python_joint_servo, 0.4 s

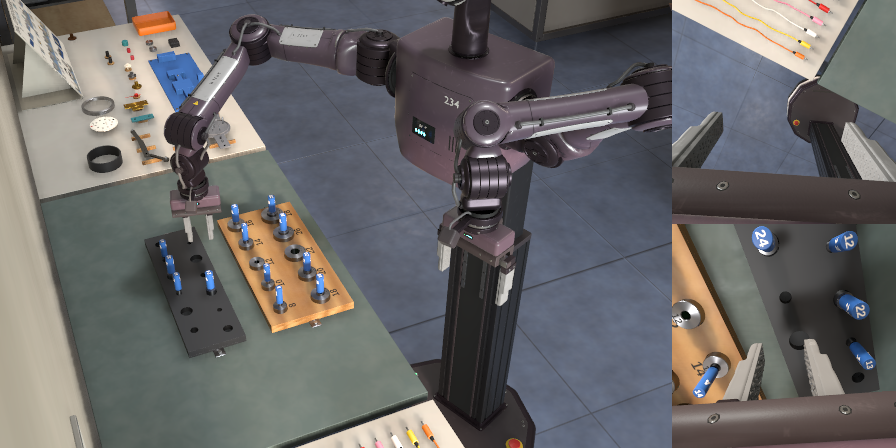R joints 92 67 -112 88 -70 2 56, 466 -420 98, 0 1 -100, 82 -57 0, 36. L joints 162 47 -147 108 -84 41 130, 428 321 401, 0 0 -100, 0 -100 0, 110. Torso joints 879. Base. Camera 1320 921 1350, -55 -56 -62, -71 70 -1
right.servo_j([1.609, 1.174, -1.948, 1.541, -1.224, 0.028, 0.976])
right.gripper.move(0.036)
left.servo_j([2.827, 0.823, -2.561, 1.882, -1.464, 0.709, 2.262])
left.gripper.move(0.110)
torso.move(0.879)
base.move(0.000, 0.000, 0.000)

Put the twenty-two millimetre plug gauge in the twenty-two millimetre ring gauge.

right.servo_j([1.570, 0.952, -1.935, 1.162, -1.226, 0.142, 0.842])
left.servo_j([2.832, 0.827, -2.561, 1.887, -1.466, 0.710, 2.262])
